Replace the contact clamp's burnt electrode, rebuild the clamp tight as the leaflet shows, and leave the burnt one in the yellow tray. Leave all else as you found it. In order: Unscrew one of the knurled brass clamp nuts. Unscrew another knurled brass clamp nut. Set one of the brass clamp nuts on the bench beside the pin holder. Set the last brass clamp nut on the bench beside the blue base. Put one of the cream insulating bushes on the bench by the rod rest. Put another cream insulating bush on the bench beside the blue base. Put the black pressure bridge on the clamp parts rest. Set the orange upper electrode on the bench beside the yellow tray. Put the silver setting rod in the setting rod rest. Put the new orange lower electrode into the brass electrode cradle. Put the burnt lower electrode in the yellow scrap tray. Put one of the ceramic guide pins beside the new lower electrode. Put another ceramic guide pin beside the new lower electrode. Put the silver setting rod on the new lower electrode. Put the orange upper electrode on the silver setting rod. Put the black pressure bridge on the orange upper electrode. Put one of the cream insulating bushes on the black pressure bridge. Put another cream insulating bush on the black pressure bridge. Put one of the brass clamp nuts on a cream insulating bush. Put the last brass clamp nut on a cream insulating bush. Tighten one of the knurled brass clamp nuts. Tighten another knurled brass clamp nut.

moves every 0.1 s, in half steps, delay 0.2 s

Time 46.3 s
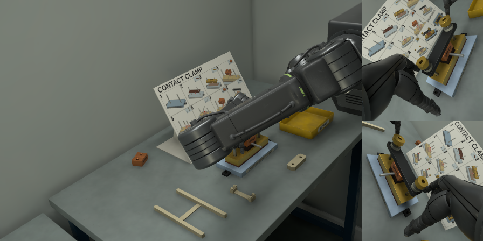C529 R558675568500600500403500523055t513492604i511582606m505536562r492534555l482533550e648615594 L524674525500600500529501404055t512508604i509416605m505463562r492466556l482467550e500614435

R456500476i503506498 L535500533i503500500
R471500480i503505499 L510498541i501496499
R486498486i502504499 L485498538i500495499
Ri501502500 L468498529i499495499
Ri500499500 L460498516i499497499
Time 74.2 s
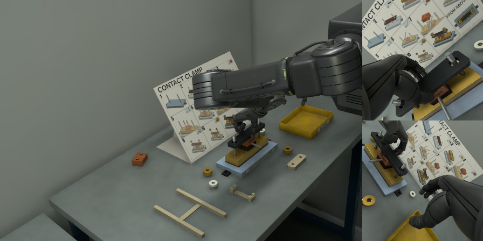C529 R579667574497600502408496540050t513508604i520571605m505571605r492534556l482533550e672608591 L534682553497600502572504431031t513483604i520440605m506440605r492466554l482467548e506607484

L500460498m499511496r500500498l500500498e493462509
L500444498r500500498l500500498e490440512
L501436496e492430515
L499436492r500500498l500499498e492424511
R497498494 L492440485e490422503
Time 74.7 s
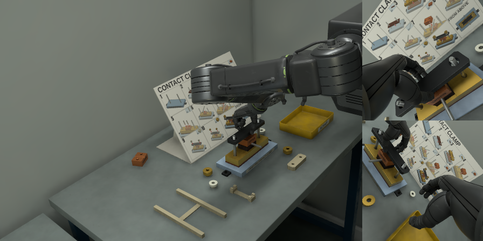C529 R579667574497600502408496540050t513508604i520571605m505571605r492534556l482533550e672608591 L534676553497600502572504431031t513483604i520440605m505440605r492466551l482467546e505599485

R478498485500506500500 L472450462e483424482
R452496473500510500500 L453462438r500499498l500499499e468438448
R421498459500518500500 L433476415e460458415
R398498448500522500500 L425490401e454484387
R391500443500524500500 L423500398e461496378
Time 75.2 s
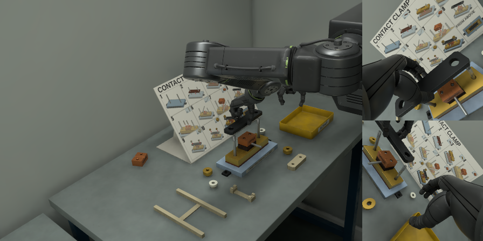C529 R573667571497600501410497544050t513508604i520571605m505571605r492534556l482533550e663615592 L527665544497600503572504431031t513483605i520440605m505440605r492466548l482466544e500585478

R393504440500524500500e338520501 L425506401r499499499l500499499e471498379
R395512442500524500500e311448519 L430512403e480512370
R393518446502524500500e294404513 L427518401e487532352
R401530455502524500500e314418488 L425526398e504548342
R409542458502522500500e351456462 L423530396e515538348
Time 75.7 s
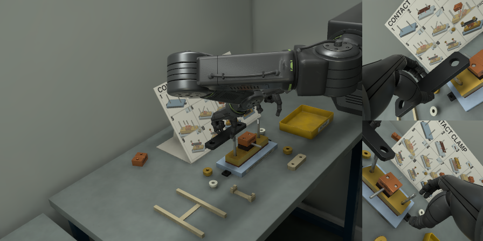C529 R551669560497600501419497558050t513508604i520571605m505571605r492534556l482533550e626616593 L512667525497600503572504431031t513483605i520440605m505440605r491465547l482465543e493587450

R435554467502516500500e391482457 L423536396
R463562479500510502500e426490464 L425538400
R487560492e456498474 L430548405e531514405
R498552498e479508483 L433556409e533522419
R502536500 L438568416
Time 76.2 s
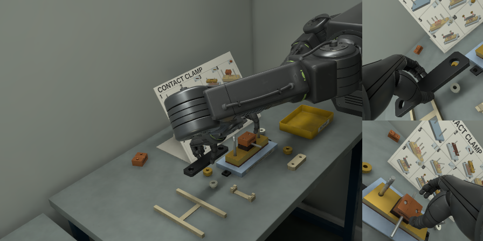C529 R534680552498600503427497569050t513508604i520571605m505571605r492534556l482533550e603610586 L495675503497600503572504431031t513483605i520440605m505440605r491465547l482464543e498593422

L445578423
L460582443
R504500499500500500500 L475580463t500477493r500499500
L489564481
L499544492
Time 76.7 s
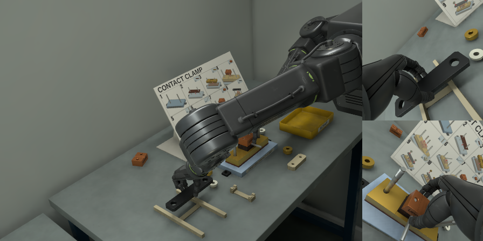C529 R534686552497600502427497569050t513508604i520571605m505571605r492534556l482533550e602611585 L482692487497600502572504431031t513483605i520440605m505440605r491465547l482464543e502599415

L504522499
hold
hold
L502496500
Lt503478494
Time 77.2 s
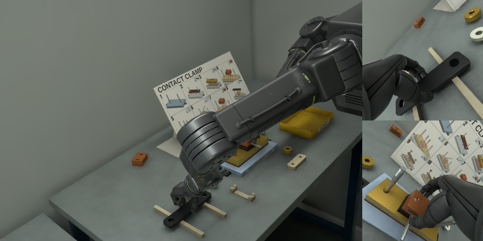C529 R534686552498600502427497569050t513508604i520571605m505571605r492534556l482533550e602611585 L481701486497600502572504431031t511483604i520440605m505440605r491464547l482464543e502603417

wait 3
R502498502 L504496501
L505496503
R505496503
R504498501
R504498501
hold
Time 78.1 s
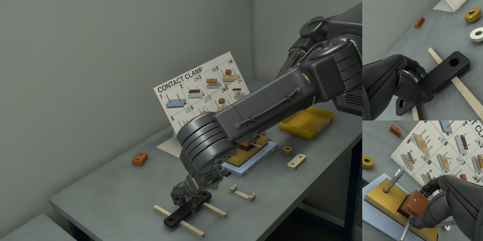C529 R534686553498600502427497569050t513508604i520571605m505571605r492534556l482533550e602611585 L481701486497600502572504431031t512483604i520440605m505440605r491464547l482464543e501603417

hold
Rt500504500i500497500m500496500 L502498500t502485497i499507498m500507498
R504500501t500505500i500496500m500495500 Lt500496500i500502500m500502500
Rt500505500i500495500m500495500 Lt500501500i500499500m500499500
Rt500504500i500495500m500495500 Lt500501500i500498500m500498500
Rt500504500i500495500m500495500 Lt500501500i500498500m500498500
Rt500504500i500495500m500495500 L504496499t500502500i500497500m500498500
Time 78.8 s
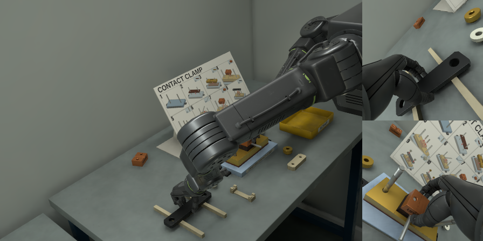C529 R534686553498600502427497569040t513513604i520566606m505565605r492534556l482533550e602611585 L481701486497600502572504431035t512485605i520439605m505438606r491464547l482464543e501603417

Rt500499500i500495500m500499500 L504478499t500505500i500494500m500495500r500500501l500500501
Rt500505499i500498499m500497499 L504454501t501504500i500495500r500500503l501502503e500474486
Rt501515498i500494499m500493498r500500498l501500498 L513428506500502500500r500501504l500501503e501458478
Rt502525494i499490497m500489496 L526410512500506500500t501500500r500502506l501502505
Rt502526493i499488497m500488496r500500497 L548404527500514498500l500501503
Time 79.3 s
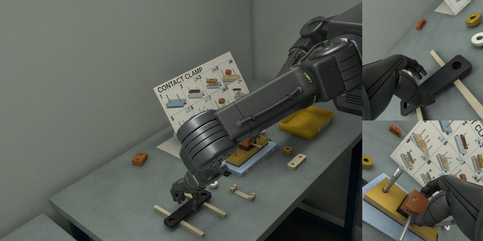C529 R534686553498600502427497569036t513514604i520563605m505563605r492534555l482533550e602611585 L481694486497600502572504431044t512490605i520433605m505433606r491464550l482466545e502599415

R502496500t502526493i499486497m499486496l501500498 L568406541500520498500l500500502
R502480500r500500498 L588416552500526500500r500500502l500500501
R502460500r500500498l501500498e491466507 L599428559500528500500l500500501
R504446499r500500498l500500498e485446510 L606440564500530500500r500500501
R514440496e484430512 L608450563500530498500l500500501
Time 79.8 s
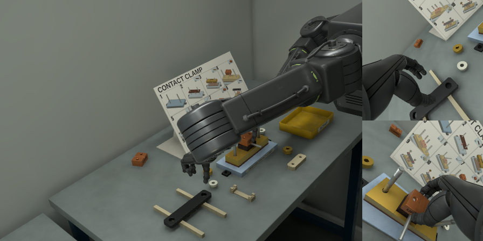C529 R534683553498600502427497569034t512515604i520562605m505562605r492534552l483533547e602610585 L498674496497600503560504420044t513489605i520432605m505433606r491466555l482467549e502593411

R537448489m500487496r500500498l500500498e490430514 L597460557500528498500
R566464485e498436514 L579470547500524500500l501500501
R599484486e519458522 L553482531
R619502495r500501498l500501499e538480527
R623520515e557496532
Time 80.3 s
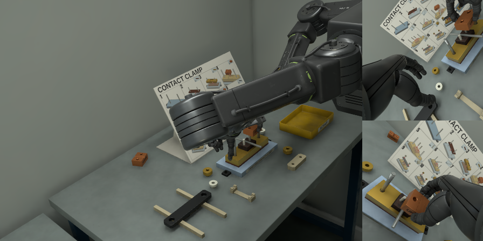C529 R546675551497600502427496569034t512515605i520562605m506562605r492534550l482533545e601597589 L515667507498600503546504411044t513489605i520432605m505433606r491466555l482467550e498592421

R615534538e580514535
R598546563
R582556581e612526535
R562566592t503527492i498488497r499501499l500501499e619538526
R545574593e617550514
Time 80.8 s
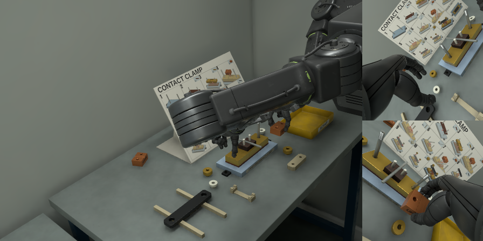C529 R566683560497600502427497569034t512515605i520562605m506562605r492535548l482534544e618599596 L515667507498600503545504411044t513489605i520432605m505433606r491466555l482467550e498593422

R531578576e595560499
R520574556e567560488
R510558531e538550486
R506540511e520538487
R502520500
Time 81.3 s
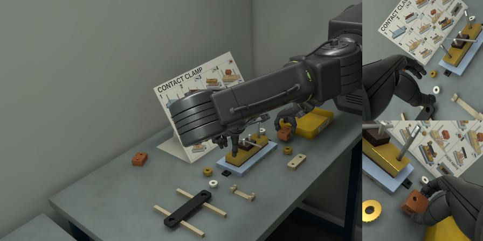C529 R573700575498600502427497569034t513515604i520562605m505562605r491536547l482535543e637610597 L515667507498600503545504411044t513489605i520432605m505433606r491466555l482467550e498592422

hold
hold
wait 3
R500496498
R498496498
hold
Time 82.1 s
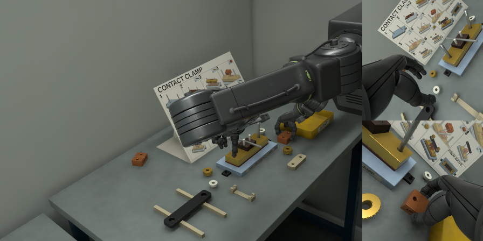C529 R573703575498600502427497569034t513515604i520562605m505562605r491536547l482535543e638613596 L515667507498600503545504411044t513489605i520432605m505433606r491466555l482467550e498592422

hold
hold
hold
Lt500502500i499497500m500504498
Lt500509501i497490501m499518489
Lt500516500i495483500m499528473
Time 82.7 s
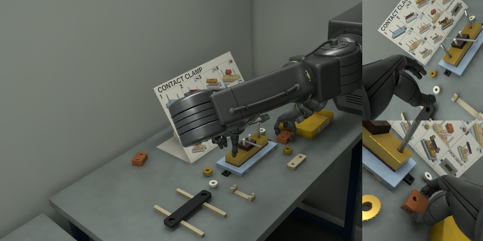C529 R572702575498600502427497569034t513515604i520562605m505562605r491536547l482535543e638613596 L515667507498600503545504411044t513489605i520432605m505433605r491466555l482467550e498592422

Lt500518498i495482498m500524465
Lt500513498i495489498m501514472
Li498495498m501504483
Li498498499
Lt500501500m500500496
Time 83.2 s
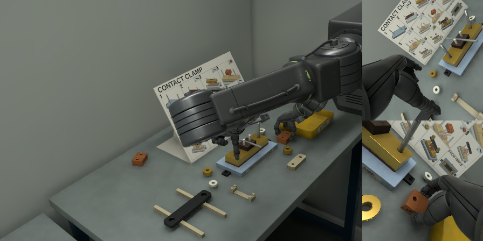C529 R572702575498600502427497569034t513515604i520562605m505562605r491536547l482535543e638613596 L515667507498600503545504411059t513510603i513412604m505464567r491466555l482467550e498592422

Lm500500498
R502500500t501520495i499490498m499490497 L502500502500504500500t500498501i500508502
Rt500507499i500497500m500497499 L506498515502512498500t500492501i500513495
Rt500499500i500501500m500501500 L511496533501524496500t500490498i500516490
Rt500499500i500501500 L515494548501536494500t500488494i500512487e484478547
R502496498t500498500i500502500m500502500 L517494560501544494500i501510491
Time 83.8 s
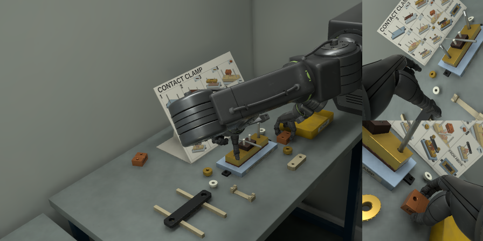C529 R572703575498600502427497569036t513515604i520563605m505563606r491536547l482535543e638613596 L516667509499600503542504409052t512507604i512422603m505464563r491466555l482467550e497592424

R502480498t500498500i500502500m500502500 L520494570501550494500i501510496
R502462500t500494500i500506500m500505500r500500501l500500501 L523494578499554492500t501502493i501510499
R504444499500498500500t500492500i500509500m500509500r500499504l501498502 L524496581499556492500t499499488i501511500e486466601
R504436499500496500500i500507500m500507500r500499503l500499504e511476507 L524496581499558492500t500492491i501505500e494460612
R506430497500492500500t500497500r500499506l500499503e522456515 L523498574499552492500t501489493i501505500e502454613
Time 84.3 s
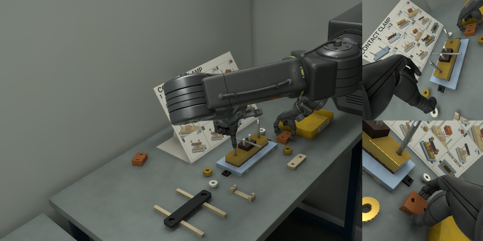C529 R573697575498600502427497569048t513508605i520570606m505569606r491535549l482534544e640611597 L520667525506600501503501400031t513495597i514441592m505464563r491466555l482467550e493585441

R510428499500488500500e528452514 L517500564499544494500t501490497e512444615
R514426498500484500500r500499504l500500501e534448511 L512500559499538496500t501491499i500502500e516464597
R520418495500474500500r500500502l501500501e550442509 L515504565499540496500t501493500e509530563
R525408494500464500500l501500501e573438504 L520506572499548494500t500498499i501505498m500500499r500500499l500500499e506584546
R525410494500460500500l501500501e589446498 L525514573497552492500i500500499m500500499r500501500l500501500
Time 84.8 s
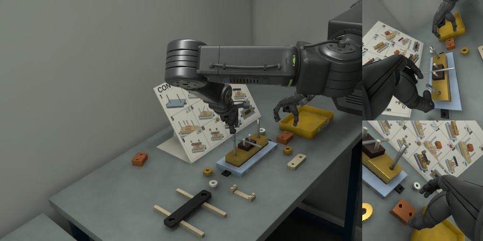C529 R575682575497600502421497561055t513505605i520573605m505573606r491534555l482533547e647600599 L524667540510599497469500405014t514481591i515445592m505464563r491466555l482467550e495578463

R525424494500460500500l500500501 L524522569497552492500t501497499i500499500m500499500
R518450497500472500500l500500501 L521530560497544492500m500500501r500500501l500500501
R510474499l500500501 L517538550499536494500t500499500i500501500
Rl500500501 L513544537499526496500t500495498i501507497m500500498r500499498l500499499
L509548523500518498500t500499500i499500500m500500499r500500499l501500500
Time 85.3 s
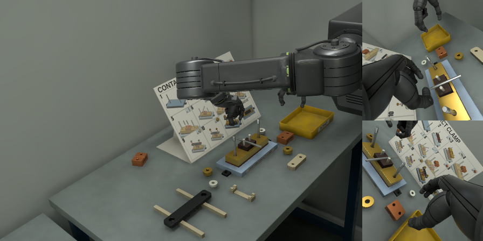C529 R579667575497600502408496540055t513505605i520573605m505573606r491534555l482533549e662592598 L528672555513599489438500422010t515477590i515445591m505463563r491466556l482467550e500598476

R499498496 L505556509500510500500i499498501
Rl501500501 L504562501i499496502m500500501r500500501l500500501
L502560498
L502556498e520532515
L500546498e518528512
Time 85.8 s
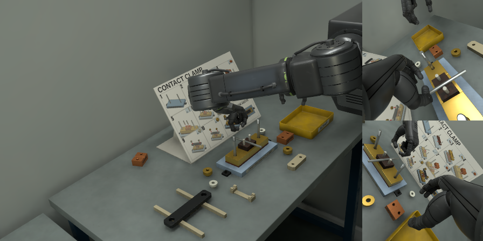C529 R579667575497600501408497540055t513505605i520573605m505573606r491534555l482533550e662591598 L530685558513598488431500427009t515476590i514445592m505463562r492466555l482467550e506609482

L500536498e516522510
L500522498
hold
hold
hold
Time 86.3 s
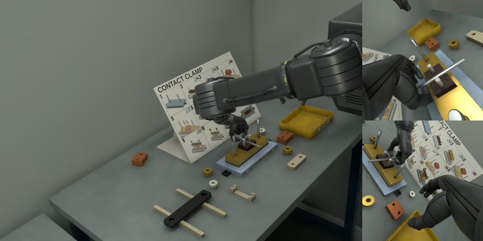C529 R579667575497600501408497540055t513505605i520573605m505573606r491534555l482533550e662592598 L530692558513598488431500427009t515476590i514445592m505463562r492466555l482467550e509613484

hold
hold
L499498496
L499498494
hold
L499498496
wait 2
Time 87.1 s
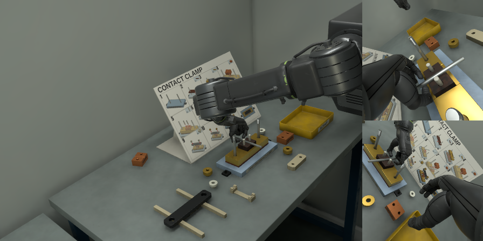C529 R579667575497600501408497540055t513505605i520573605m505573606r491534555l482533550e662592598 L529692558513598488431500427009t515476590i514445592m505463562r492466555l482467550e508613483

hold
Lt500496500i501505500
L500500498t500495500
Li501505500
Li501505500
Li500505500
Lt500499500i500505500
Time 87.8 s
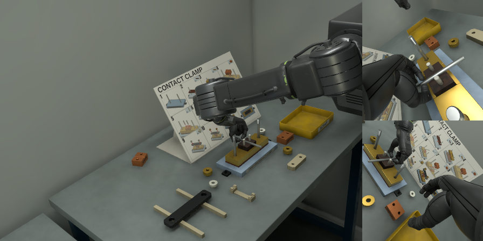C529 R579667575497600501408497540055t513505605i520573605m505573606r491534555l482533550e662592598 L529693558513598488431500427002t515471590i516451592m505463562r492466555l482467550e509613484

Lt500498500i500501499
L499498496t500496500i500500499
Lt500497498i501505497
Lt502488493i503514492m500500498r500500498l500500498
Lt503481486i505521484m500500497l501500498
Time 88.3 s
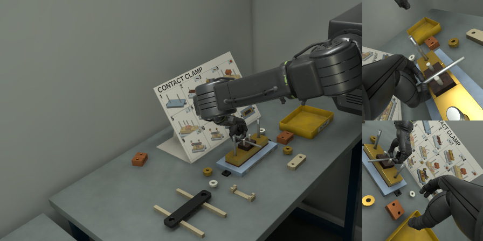C529 R579667575497600501408497540055t513505605i520573605m505573606r491534555l482533550e662592598 L529693558513598488431500427000t515469590i516453592m505463562r492466555l482467550e509613484

L500496498t503478484i505522482r500500497
L502480498m500500497l501500498
L501462496r500500498
L501448494m500500497r500500498l500500498
L507444489t503478483r500500498l500500498
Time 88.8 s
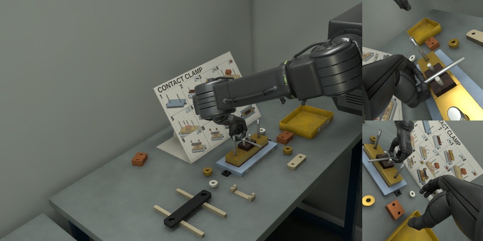C529 R579667575497600501408497540055t513505605i520573605m505573606r491534555l482533550e662592598 L529689558513598488431500427000t515469590i516455592m505463558r492466552l482467547e507612483

L522448471
L537458446m500500498r500500498l500500498e468458458
L551472416e464454443
L556484393e464456434
L545498378m500499498r500499498l500499499e467466422
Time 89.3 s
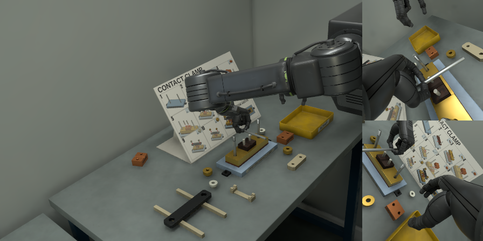C529 R579667575497600501408497540055t513505605i520573605m505573606r491534555l482533550e662591598 L534680550512599488432500427000t515469590i516455592m505463555r492466550l482467545e501602475

L528508373500502498500e472478413
L502520374e479494406
L479530378e486508399
L451540386r500499499l500499499e494518398
L435548396
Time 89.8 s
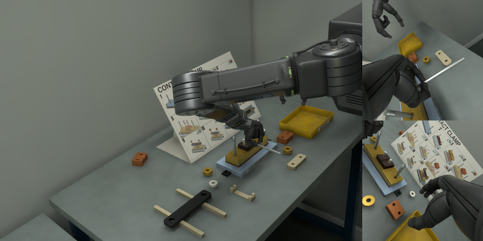C529 R579667575497600501408497540055t513505605i520573605m505573606r491534555l482533550e662591598 L538682525512599489431500427000t515469590i516455592m505462553r492465548l482466544e495598457

L423556412
L421564426
L434568447
L455564466
L477544483
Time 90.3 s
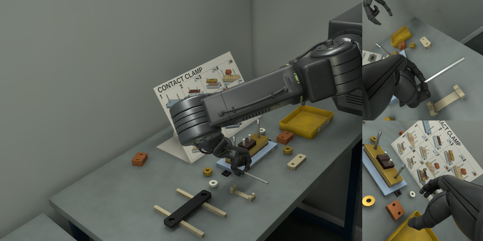C529 R579667574497600501408497540055t513505605i520573605m505573606r491534555l482533550e662591598 L523695506513598488431501428000t515469590i516455592m505462553r492465547l482465543e496605439

hold
hold
hold
hold
hold
hold
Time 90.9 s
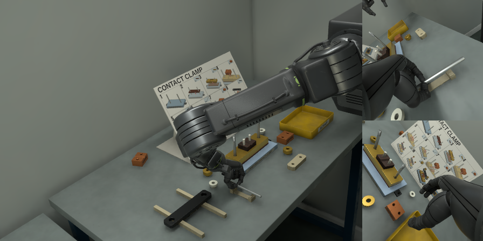C529 R579667575497600501408497540055t513505605i520573605m505573606r491534555l482533550e662591598 L520701504513598488431500428000t515469590i516455592m505462553r492465547l482465543e497609439

L502500500
hold
hold
L502498500
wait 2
L502500500497500496500
L504504501495500495500
L504506501495500495500
L502506500
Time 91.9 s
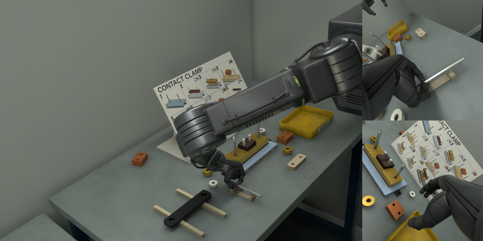C529 R579667575497600501408497540055t513505605i520573605m505573606r491534555l482533550e662591598 L520701505514598487431500428000t515469590i516455592m505462553r492465547l482465543e498610440

L502508498
L502512498
L500512498e500504512
L500508500e500502512
L500504500
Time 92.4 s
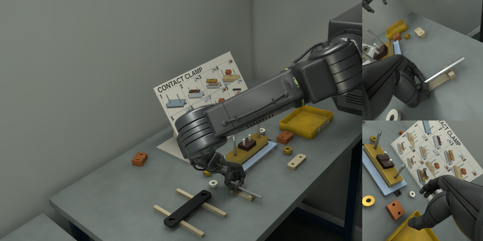C529 R579667575497600501408497540055t513505605i520573605m505573606r491534555l482533550e662591598 L520703505516598486431500428000t515469590i516455592m505462553r492465547l482465543e498611441

hold
L502500498
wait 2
Lt501487492i502512492
Lt499500500i500501500
Lt500501500i500499500
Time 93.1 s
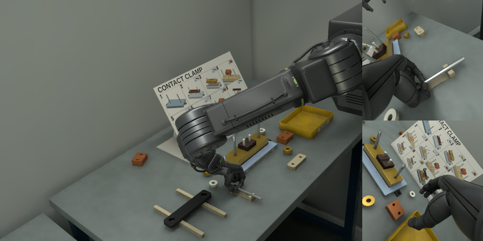C529 R579667575497600501408497540055t513505605i520573605m505573606r491534555l482533550e662591598 L520704505516598486431500428000t515469590i516455592m505462553r492465547l482465543e498611442

Lt500502500i499498500
Lt501502499i500498499
L502496498t501503500i500497500
L502482498t500508500i499491499m500501503r500500502l500501502
L502468498i499490500m500501506r500501503
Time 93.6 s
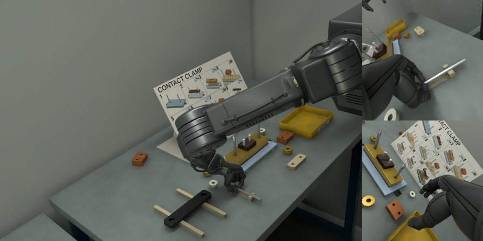C529 R579667575497600501408497540055t513505605i520573605m505573606r491534555l482533550e662591598 L520704505516598486431500428002t515472590i516452592m505462553r492465547l482465543e498611442

Lt499505500m500502506r500503504l501502505
L502488500i499497500m500500505r500501505l500501502
L502500500m500500504
Ll500500501
Lr500500502
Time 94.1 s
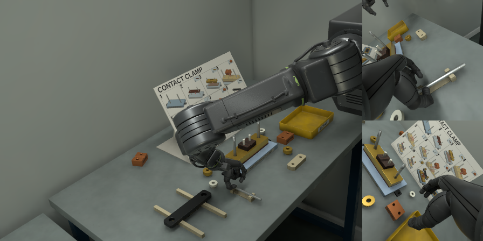C529 R579667575497600501408497540055t513505605i520573605m505573606r491534555l482533550e662591598 L520700505515598486431500428012t515478591i514443592m505464560r492466553l482467547e497609441

hold
Lr500500502l500500501
Ll500500501
Lt500501501i500499502m500500501
Lt500506507i500492508m499499510
Lt500517513i501480513m499489529l501500501
Lt499527512i504473510m499463540
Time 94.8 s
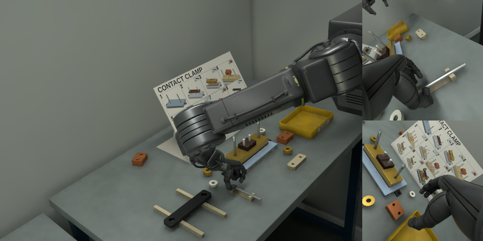C529 R579667575497600501408497540055t513505605i520573605m505573606r491534555l482533550e662591598 L520700505516598486431500428015t514480592i514441595m505464564r492466556l482467549e497609441

Lt500526506i505480505m501451533
Lt498517500i505488500m501459515l500500501
Li503495499m501476502
hold
hold
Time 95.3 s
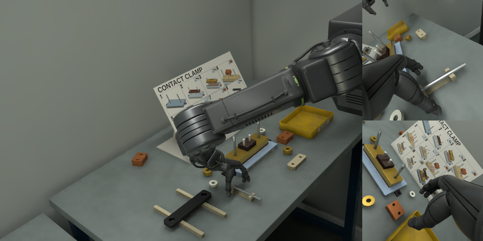C529 R579667575497600501408497540055t513505605i520573605m505573606r491534555l482533550e662591598 L520700505516598486431500428081t513510603i520411604m505415606r492466556l482467550e497609441

hold
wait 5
L485484506500496502500t500499500i500498499m500501500
L464470517503492504500
L434464532503484508500
L409466543505478509500e494484513
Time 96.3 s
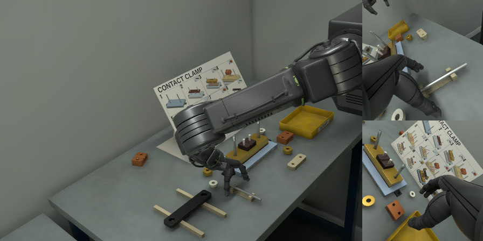C529 R579667575497600501408497540055t513505605i520573605m505573606r491534555l482533550e662591598 L518698506515598486432500426081t512510603i520414605m505411605r492466556l482467550e497608441

L390472554506474511500e495488525
L385476557506472513500e497496533
L383482559506472515500e500502540
L383486559506472515500e503506548
L383492559506472517500e506512558
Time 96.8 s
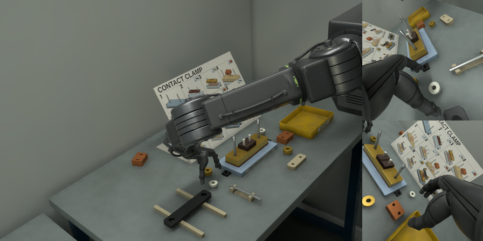C529 R579667575497600501408497540055t513505605i520573605m505573606r491534555l482533550e662592598 L492692519508599493449498414081t512509603i520415606m505411605r492466556l482467550e496606446

L387496556504472516500e512518567
L404504548504476514500e516524568
L426510537504482512500
L456510520503488510500
L481506509501494506500
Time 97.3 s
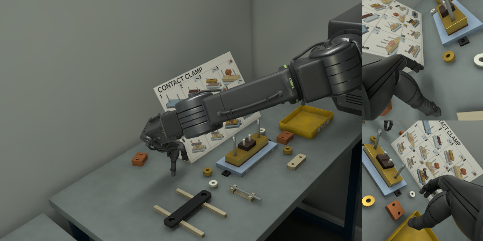C529 R579667575497600502408497540055t513505605i520573605m505573606r491534555l482533550e662591598 L472693529501600496464497407081t512509603i520415606m505411605r492466556l482467550e498610459

hold
hold
hold
hold
hold
hold
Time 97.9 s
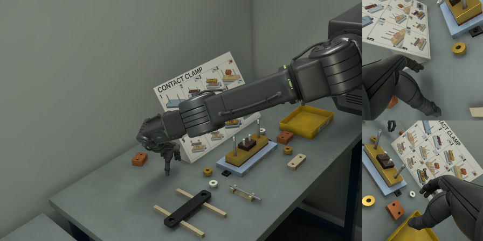C529 R579667575497600501408497540055t513505605i520573605m505573606r491534555l482533550e662591598 L469694531499600497467496406081t512509603i520414605m505411605r492466556l482467550e499611461

hold
B506502500
B516507500
B526512500
B535515500
B542518500
B547520500
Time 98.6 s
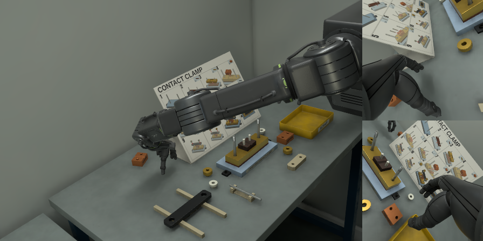C529 R571667577497600501408496540055t513505605i520573605m505573606r491534555l482533550e651591602 L462693533498600497467496406081t512509603i520414605m505411605r492466556l482467550e489612465

B549521500
B548521501
B545519501
B539517500
B531513500
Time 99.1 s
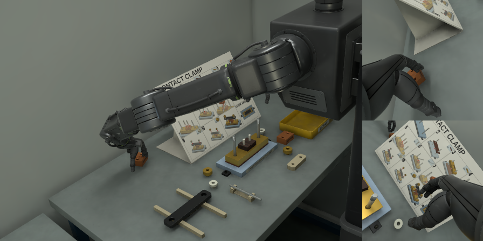C529 R544667587497600501408497540055t513505605i520573605m505573606r491534555l482533550e625591611 L434694543499600497467496406081t512509603i520414605m505411605r492466556l482467550e462611474

B521509500
B511504500
hold
hold
hold
